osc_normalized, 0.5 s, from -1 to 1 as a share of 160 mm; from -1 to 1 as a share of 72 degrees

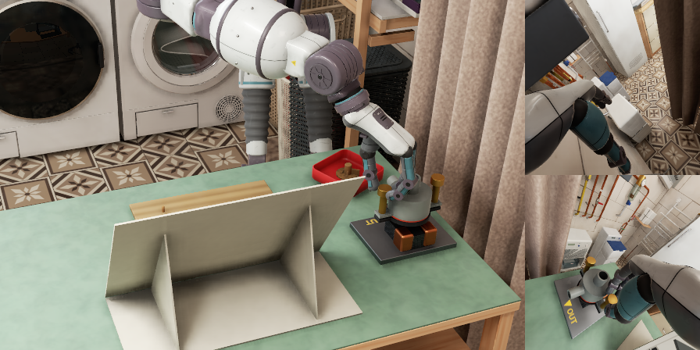R 880 44 140, 0 0 -100, 62 78 0, 20, tips 21 37 153, 34 77 155, 9 78 155. L 572 775 198, 0 0 -100, -100 0 0, 119, tips 21 13 152, 30 -130 154, 6 -130 154. Camera 2231 -368 1035, -84 11 -53, 12 99 2

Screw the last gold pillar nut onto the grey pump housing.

[0.000, 0.001, -0.001, -0.002, 0.001, -0.453, 0.97, 0.020, 0.145, -0.055, -0.011, -0.068, -0.030, -0.006, -0.063, -0.030, 0.001, -0.001, 0.000, 0.000, 0.000, 0.000, -1.00, 0.000, 0.000, 0.000, 0.000, 0.000, 0.000, 0.000, 0.000, 0.000]
